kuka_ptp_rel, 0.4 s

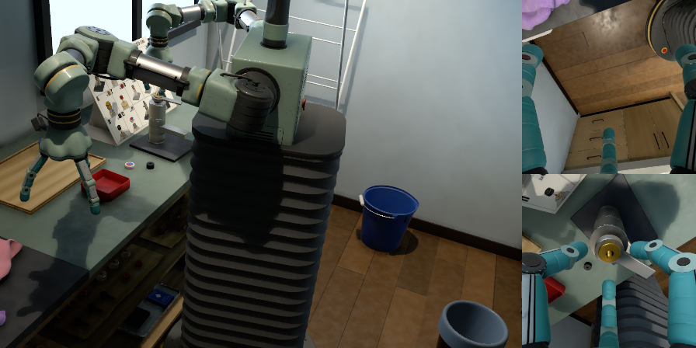R joints 97 67 -100 111 -121 103 6, 435 -374 1018, 0 0 -100, -100 -8 0, 53, tips 0 -35 147, 30 17 147, -30 17 146. L joints 101 -4 80 110 -64 -119 22, 348 492 1138, 0 0 -100, 0 -100 0, 142, tips 0 82 147, 71 -41 147, -71 -41 147. Torso joints 437. Base. Camera -111 1419 1786, 8 -86 -50, -98 -15 11

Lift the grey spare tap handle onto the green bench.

R: PTP_REL {A1 -3.16, A2 -0.23, A3 0.00, A4 -0.13, A5 -1.12, A6 -3.04, A7 3.64}
R: GRIP(43.8)
R: SET_thumb({thumb_x 0.0, thumb_y 5.1, thumb_z 0.0})
R: SET_index({index_x -3.5, index_y -1.7, index_z -0.7})
R: SET_middle({middle_x 3.5, middle_y -2.3, middle_z 0.0})
